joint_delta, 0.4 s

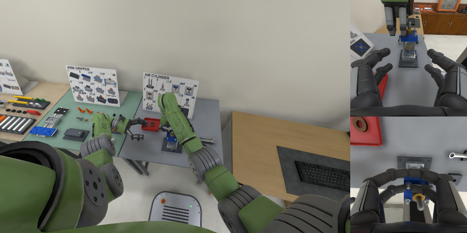R joints -36 17 41 44 134 128 -104, 500 106 149, 0 0 -100, 7 -100 0, 0, tips 18 -6 130, 18 4 130, -18 11 131, -18 -12 131. L joints 39 18 37 14 134 -165 41, 461 259 160, 0 -97 -26, -100 0 0, 72, tips 18 44 147, 18 -44 147, -18 -43 147, -18 44 146. Torso joints 826. Base. Camera 106 14 843, 58 8 -81, 14 -99 0

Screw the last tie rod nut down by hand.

R500499500500500498499515t500491501i500511501m500505500r500497500 L500499501500500500500499t500500500i500500500m500500500r500500501 B500500500
